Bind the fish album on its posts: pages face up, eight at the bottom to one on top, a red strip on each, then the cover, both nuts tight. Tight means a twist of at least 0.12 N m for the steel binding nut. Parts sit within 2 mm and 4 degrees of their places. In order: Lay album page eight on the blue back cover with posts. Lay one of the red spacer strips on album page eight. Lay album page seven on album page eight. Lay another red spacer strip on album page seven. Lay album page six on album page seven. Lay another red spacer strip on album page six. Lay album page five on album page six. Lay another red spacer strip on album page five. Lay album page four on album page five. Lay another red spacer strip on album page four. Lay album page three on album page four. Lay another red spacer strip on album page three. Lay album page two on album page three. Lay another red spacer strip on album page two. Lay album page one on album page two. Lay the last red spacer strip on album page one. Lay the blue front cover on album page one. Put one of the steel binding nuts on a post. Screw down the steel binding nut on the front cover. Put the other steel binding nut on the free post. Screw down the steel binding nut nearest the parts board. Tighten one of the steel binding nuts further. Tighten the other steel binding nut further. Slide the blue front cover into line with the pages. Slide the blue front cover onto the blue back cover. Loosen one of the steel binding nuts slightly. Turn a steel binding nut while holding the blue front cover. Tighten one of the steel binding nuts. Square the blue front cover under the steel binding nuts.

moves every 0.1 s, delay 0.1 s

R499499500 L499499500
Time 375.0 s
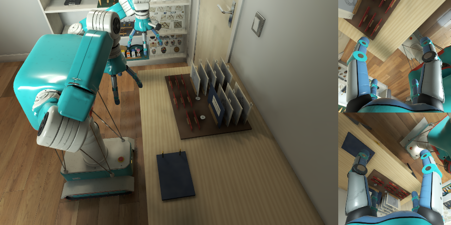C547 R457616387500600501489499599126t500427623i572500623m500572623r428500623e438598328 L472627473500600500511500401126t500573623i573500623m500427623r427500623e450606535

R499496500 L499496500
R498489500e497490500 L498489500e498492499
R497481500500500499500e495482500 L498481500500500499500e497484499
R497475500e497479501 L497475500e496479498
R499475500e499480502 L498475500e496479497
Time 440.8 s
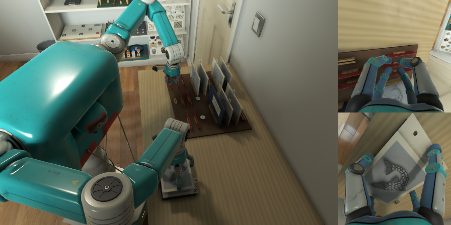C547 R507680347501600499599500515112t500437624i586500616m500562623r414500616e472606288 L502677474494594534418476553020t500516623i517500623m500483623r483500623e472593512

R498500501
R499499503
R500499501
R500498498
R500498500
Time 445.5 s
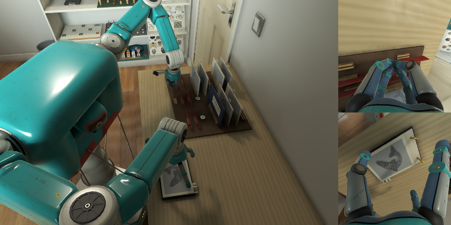C547 R508667344509599514587486548118t500433624i595500609m500564624r405500610e467601277 L503682473494594534419476553000t500506622i506500623m500492623r492500622e476595511

R502470490513465491500t500506499m500490499 L498445464495492504500i469500472
R501470490513465491500t500505500m500489500 L501450449492487507500m500532472r530500474
R502470490513465491500t500506500m500488500 L504460438489482509500t500479484
R502474492512465491500t500507500m500488497 L506476435488480510500e539503473
R501478495512466491500t500508500m500488494e497511495 L507489437488479510500
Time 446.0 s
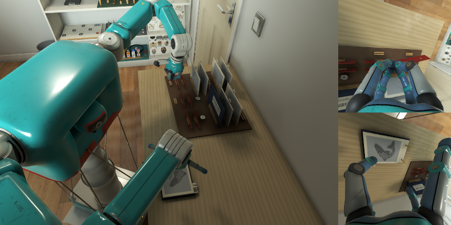C547 R508651339506590543536458583089t500446623i597500608m500548623r404500609e458605262 L503657451480596520412474540000t500505622i506500623m500493623r493500622e484593505

R500487499510472493500t500508500m500487490 L508495438487479509500
R500495504507480495500t500508499m500488491 L508497439487479509500
R499501505504489497500t500507497m500489494 L508498440487479510500
R499500503t500509493m500497497 L509498439487479509500
Rt500511491m500497499 L508498439487478509500
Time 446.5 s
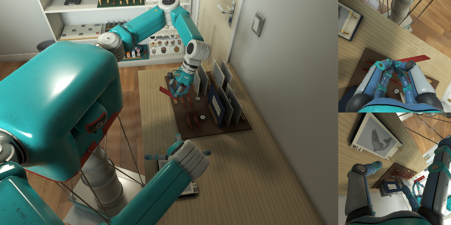C547 R508646339494582557492443582058t500458622i597500608m500529612r404500609e458611262 L507654415461591486408462511000t500505622i506500622m500493623r493500622e501597490

R499499501t500512491m500497499 L507498440487478509500
R499499501t500510494 L508499440486479509500
Rt500505499 L508499439486479509500e514513477
Rt500501501i498500502m500490495r501500501 L507499440487478508500
Rt500497500i499500500m500499500r500500499 L507499440487478508500
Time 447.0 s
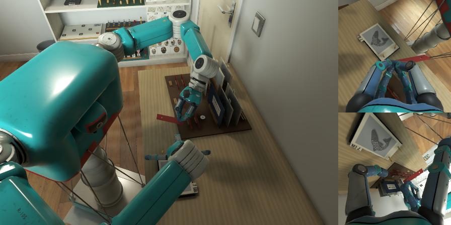C547 R508646340494582557491443582038t500474612i597500608m500525611r404500609e458612262 L512654380459576449417446486000t500505622i506500622m500493623r493500622e511605477

Rt500501498 L507500442487479508500
Ri501500499m500504502 L506499446488481508500
Rt500503499i503500497r497500497 L504500460491486506500
Ri503500497r497500497 L502500476494491503500
Ri503500497 L501499490
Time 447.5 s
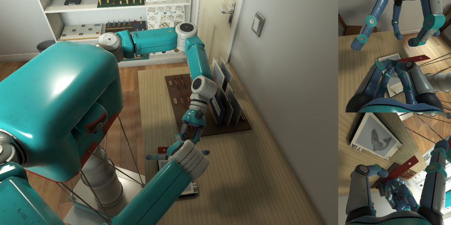C547 R508646339494582557491443582036t500474611i594500611m500524611r407500611e458612262 L515653350472557423434430473000t500505622i506500622m500493623r493500622e517612462

L500499498
Li469499472m499533471r530499474
Li469499472r530499474
Li469499472r530499474
Lt500480485i469499472r530499474
Li469499472r530499474
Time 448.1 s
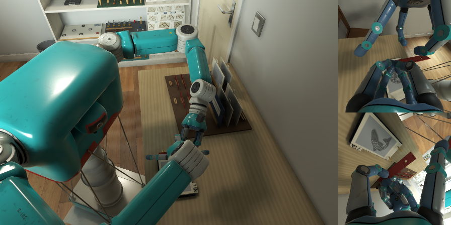C547 R508646339494582557491443582036t500475611i593500611m500524611r407500612e458612262 L516653347474554420436428472000t500505622i506500622m500493623r493500622e518612461

L499500501500499500500i469499472m499533471r530498474
Li469498472m499533471r530498474
Li469498472m499533471r530498474
Li469498472m499533471r530498474
Li469498472m499533471r530498474
R498501501 Li469498471m499533471r530498474
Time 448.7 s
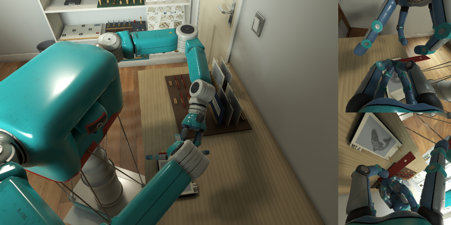C547 R508646339494582557491443582036t500475611i593500611m500524611r407500612e458612262 L516654347475554420436428471000t500505622i506500622m500493623r493500622e518612461

R497506503499501501500 Li469498471m499533470r530498474
R497511506498502502500 Li469498471m499533470r530498474
R497514510499502501500 Li469498471m499533470r530498473
R497513509t500505500i503500497m500496500 Li469498471m499533470r530498473
R497509506 Li469498471m499533470r530498474
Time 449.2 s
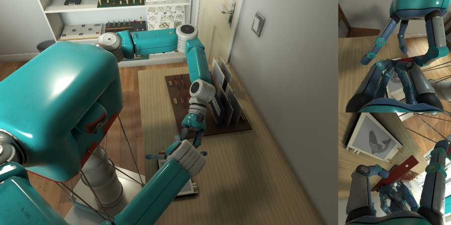C547 R507652343493583556494444583035t500475611i593500611m500524611r407500612e459614263 L516654347475554420436428471000t500505622i506500622m500493623r493500622e518612461

R499503504499500500500m500496500 Li469498471m499533470r530498474
R499500502t500503500m500496500 Li469498471m499533470r530498474
Rt500503500i503500497m500496500 Li469498471m499533470r530498474
Rt500503500m500496500 Li469498471m499533470r530498474
Rt500503500m500495500 Li469498471m499533470r530498474
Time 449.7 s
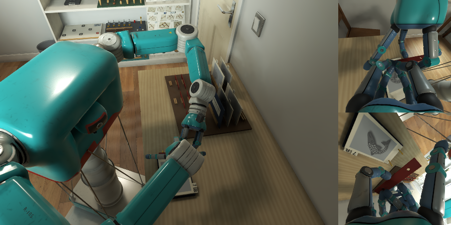C547 R507654344493583555494445583023t500482611i593500611m500518611r407500612e460615264 L516654347475554420436428471000t500505622i506500622m500493623r493500622e518612461

Rt500504500m500495500 Li469498471m499533470r530498474
Rt500504500m500495500 Li469498471m499533470r530497474
Rt500500499m500499499 Li469498471m499533470r530497474
Rt500502498i502500498m500495497r498500498 Li469498471m499533470r530497474
Rt500502497i500500499m500495496r499500500 Lt500489494i482498488m499519488r517498489
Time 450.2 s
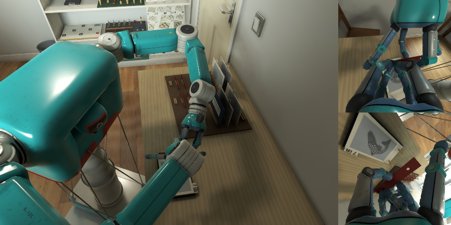C547 R507654344493583555494445583017t500484611i593500612m500515611r407500612e460615264 L516654347475554420436428471000t500505622i506500622m500493623r493500622e518612461

Rt500504498i499500501m500494497r501500501 Lt500499500i499500500m500501500r501500500
Ri498500501m500493496r502500501 Lt500501500i502500500m500499500r498500500
Rt500505497i498500501r504500503 Lt500502500i503500500m500497500r497500500
Rt500506496i497500502m500492495r505500504 Lt500503499i503500499m500497499r497500499
Ri494500504m500491495r506500504 Lt500503499i503500499m500497499r497500499
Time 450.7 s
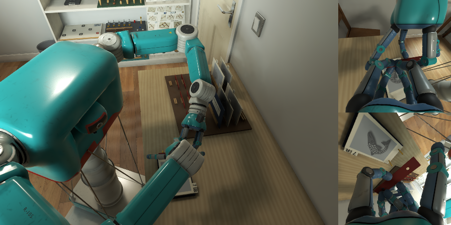C547 R507654344493583555494445583017t500484611i589500614m500514611r410500614e460615264 L516654347475554420436428471005t500508623i509500623m500490623r490500623e518612461

Lt500503499i503500499m500497499
Ri494500504 Li502500500m500498500r498500500
Ri494500503r504500502 L500496504t500501500r500500501
Rr505500503 L502492509t500501501i502500501r500500501
L506487521500501499500t500502501r500500501
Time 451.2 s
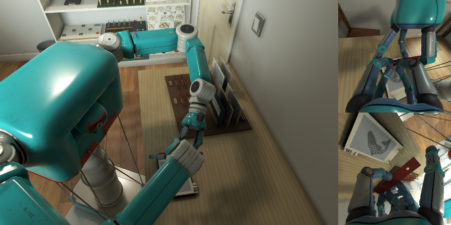C547 R507654344493583555494445583017t500484611i581500620m500514611r417500618e460615264 L516653348475554420436428471011t500511622i511500622m500487623r487500622e517612462

Ri496500502r504500502 L510483536501503498500e490492530
R499501504498500500500 L516484547503507495500r499500500
R499506511494499499500 L522489553506514490500
R498514524486498497500i498500501r502500501 L526496555509519487500t500505500i506500500m500495500r495500500
R497523538478497496500e527481546 L528499554511522484500
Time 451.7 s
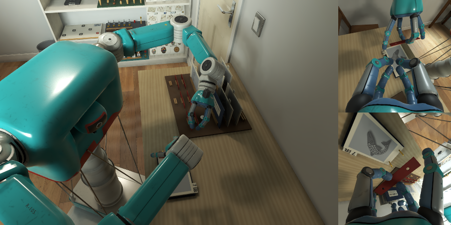C547 R507656347494587549493450587017t500484611i576500622m500514611r422500621e461614266 L525647372470563428425438477013t500513623i513500623m500487623r487500623e512609476

R497529546473496495500 L528500553512524483500
R497534547471496495500 L529501554513524482500e499488500
R497533540476497496500 L529502553513524482500e498488501
R497528527484498496500 L528502553512524482500e498488501
R498519514491499498500 L528502552512524482500
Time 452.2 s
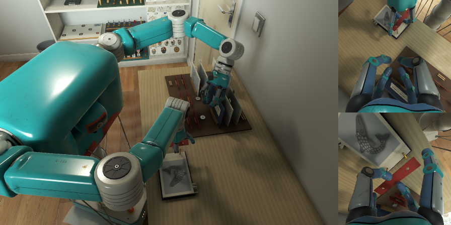C547 R506674369499600505485495599017t500484611i576500622m500514611r424500622e475608300 L541649402469586459405468506023t500518623i519500623m500482623r482500623e510604479

R499509505497499499500 L528502551513524482500
L528504552513524482500
L528506553513524482500
L524510548511522483500e493497512
L520513539509518486500e492497512
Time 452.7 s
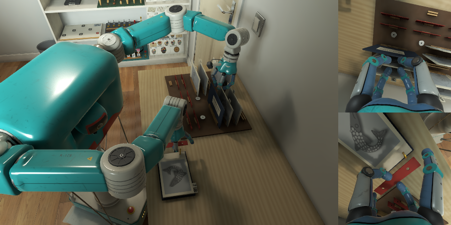C547 R506678371500600500484500599017t500484611i576500622m500514611r424500622e476610308 L557652432489599491411494544023t500518623i519500623m500482623r482500623e508601483

L513511527506512491500
L506507513504506495500
L502501504
R499498500
hold
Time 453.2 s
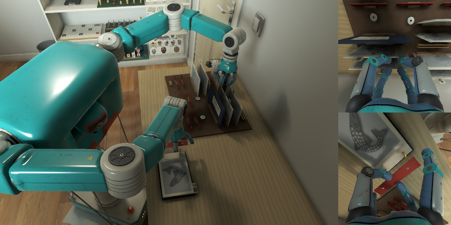C547 R506679371500600500484500599017t500484611i576500622m500514611r424500622e475610308 L563657442500600500418500558023t500518623i519500623m500482623r482500623e505601487

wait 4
L499497499
hold
hold
hold
R498500498
R497502495500500501500
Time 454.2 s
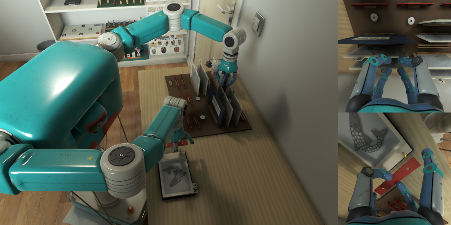C547 R506679371500600500484500599017t500484611i576500622m500514611r424500622e475610308 L563657442500600500418500557023t500518623i519500623m500482623r482500623e505601486

R496504491501501501500
R495505490501501501500
R496503493
R498500497 L499498501
R500500499
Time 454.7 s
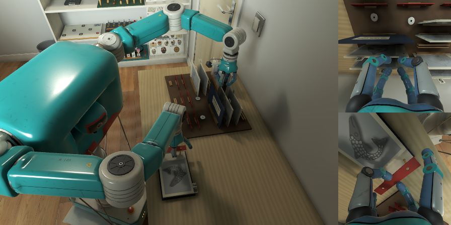C547 R504681367499600501485499599017t500484611i576500622m500514611r424500622e475611303 L563657442500600500418500557023t500518623i519500623m500482623r482500623e505601486

R500501499
R499500501
R499499503
R499499501
R499499498
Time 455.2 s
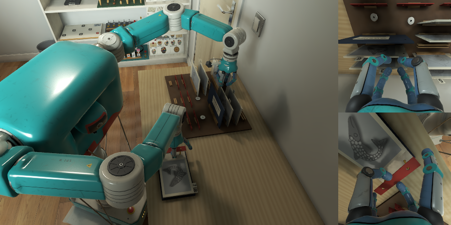C547 R504682367499600501485499599017t500484611i576500622m500514611r424500622e475612304 L563657442500600500418500557023t500518623i519500623m500482623r482500623e505601487

R499499499
R498498503
R498498501t500506497m500490493r501500500
R499498498
R500499498
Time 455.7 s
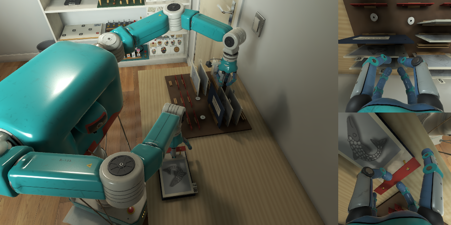C547 R504682367499600501485499599017t500484611i576500622m500514611r424500622e475612303 L563657442500600500418500557023t500518623i519500623m500482623r482500623e505601487

R500500501
R500500501500500500500
hold
hold
hold
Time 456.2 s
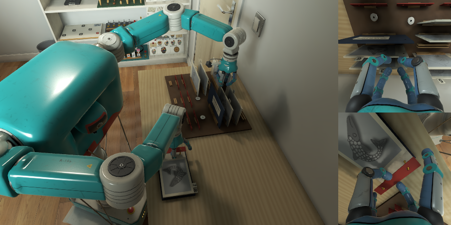C547 R504683367498600501484499599017t500484612i576500622m500514611r425500622e475612303 L563657442500600500418500557023t500518623i519500623m500482623r482500623e505601487

R499501500
R499503500
R500503499
R501501499
R500500501
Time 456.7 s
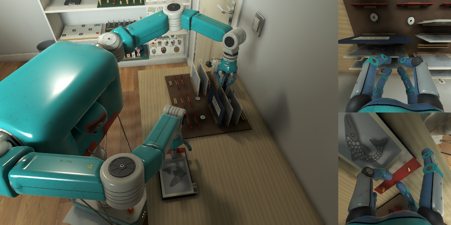C547 R504684367498600501485499599017t500484612i576500622m500514611r425500622e475613303 L563657442500600500418500557023t500518623i519500623m500482623r482500623e505601487

R499500502
R499500500
R499499498m500491495
R499499500
R498499502
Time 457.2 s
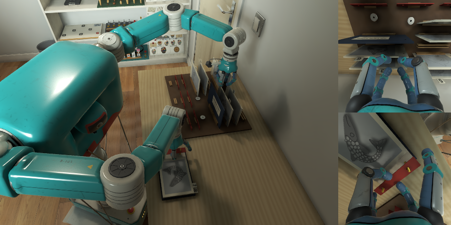C547 R504685367499600501485499599017t500484612i576500622m500514611r425500622e475614303 L563657442500600500418500557023t500518623i519500623m500482623r482500623e505601487

R498499501
R499499498
hold
R500499501
R500500501
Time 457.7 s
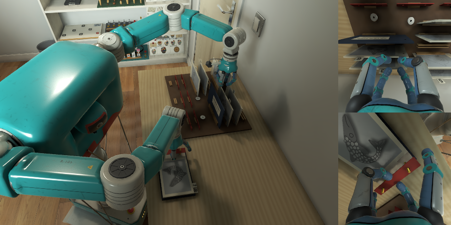C547 R504685367498600501485499599017t500484612i576500622m500514612r425500622e475614303 L563657442500600500418500557023t500518623i519500623m500482623r482500623e505601487

hold
hold
hold
R499503501t500510493i502500499m500485489r497500499 L498503502
R499508500t500515488m500479482 L498509503
R499509500t500516487i501500499m500478480r499500499 L498515502
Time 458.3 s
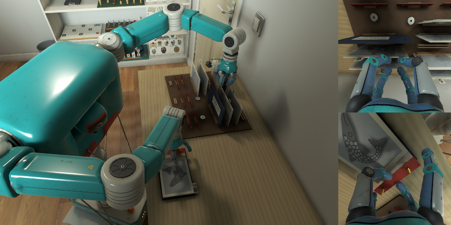C547 R504686367498600501484499599017t500484612i576500622m500514612r424500622e475615304 L562657442500600500418500558023t500518623i519500623m500482623r482500623e505601487

R500508500t500512491m500482486r501500500 L498519501t500497500i497500500m500503500r504500500
Rt500504497i499500500m500493496e500500501 L498517501t500496500i496500500m500504500
Rt500499500m500501500 L499513501t500496500i496500500r505500500
R499492501t500497500m500502500 L499506500t500496500i496500500m500504500r505500500
R499485500t500496500m500504500 Lt500496500i496500500m500504500r505500500
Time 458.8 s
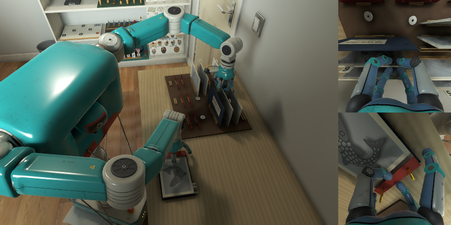C547 R504690367498600501484499599017t500484612i576500621m500514612r424500621e475616304 L562667443500600500418500558016t500514623i516500623m500485623r485500623e505605488

R500469498501502499500t500493500i505500498m500509500r494500497 Lt500496500i495500500m500504500r505500500
R500456497504505499500t500493500i512500494m500509500r487500493 L499496501t500496500i495500500m500505500r505500500
R500455492509513497500i512500493r488500493e495477472 L499489500t500501500i495500500m500505500r501500500
R501459487514521495500t500499500i513500492m500503500r489500493e490479459 L499480500t500499500i499500500m500502500r502500499
R501460483518527494500t500493500i510500492m500509501r491500493 L497464500t500490495i486500492m500513492r516500491
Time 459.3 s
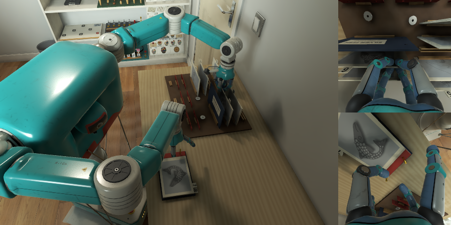C547 R505673365502600508495492600034t500476612i585500617m500523611r414500616e474607297 L562666443500600500418500558008t500511624i511500624m500489624r490500624e505604488

R501460481521530493500t500489505i508500494m500516509 L496450500t500480488i474500481m500525481r528500480
R501461480522531493500t500480511m500523512r496500496 L496443499t500476482i467500471m500532472r533500471
R501461481521531493500t500475510m500525509 L496441499i469500473m500530474r532500472
R502462483521531493500t500474506m500527504 L495444497499500500500
R504465485521531494500t500472501m500526500 L493450494499499502500t500479484
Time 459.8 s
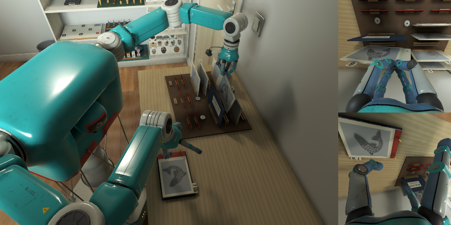C547 R506652355528589537542454578077t500456622i596500609m500546623r405500609e463601270 L561640442500600500418500557003t500508622i508500622m500492622r492500622e504595487

R507474489519527494500m500519499e484499480 L486467482498497506500e503487488
R509484494515521495500t500489499m500510499 L481485470496494509500
R508492499509513497500t500496500 L476498462495492512500
R505497502504506499500 L473504457494492513500
R502499502 L472507455494492514500
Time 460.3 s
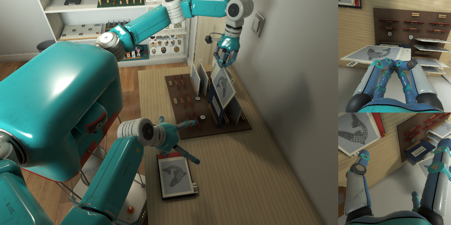C547 R510640351554572544562431536126t500427623i596500609m500573623r404500608e456601260 L552626430488599494414492551003t500508622i508500622m500492622r492500622e506590481

R500499501500501500500t500501500 L472507454493491514500
L472507454493491514500e508507487
L471507455494491514500e508506486
L472507456494491514500e508508486
L472509455493491514500
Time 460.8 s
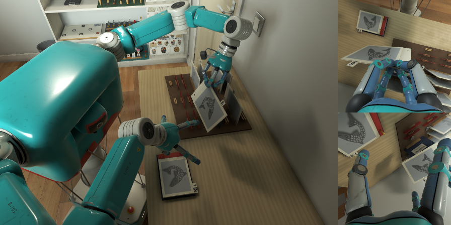C547 R511640351555571543563430534126t500428623i596500609m500573623r404500608e456602261 L536631404465591479411474538003t500508622i508500622m500492622r492500622e512594472

L472509455493491514500
L472507456493491513500
L474506459494492512500
R499498500 L477506465495493511500
L484504476496495508500
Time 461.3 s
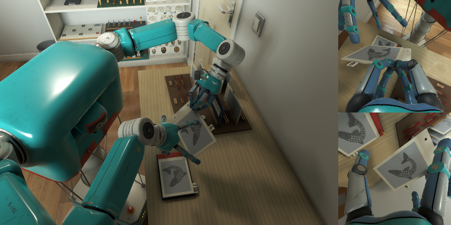C547 R511640351555571543563430534126t500428623i596500609m500573623r404500608e456602261 L521636379448576462415456527003t500508622i508500622m500492622r492500622e516602464

L491501488
L496499496499499501500
hold
hold
L500499501
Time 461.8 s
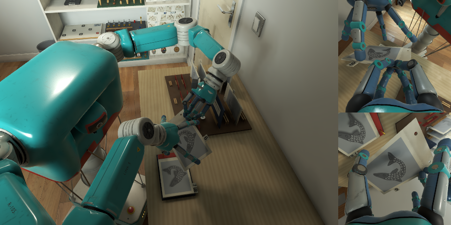C547 R511640351555571543563430534126t500428623i596500609m500573623r404500608e456601261 L517637372444571456417450525003t500508622i508500622m500492622r492500622e517605462

hold
L500499501
L500500501
hold
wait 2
R500502502502502502500
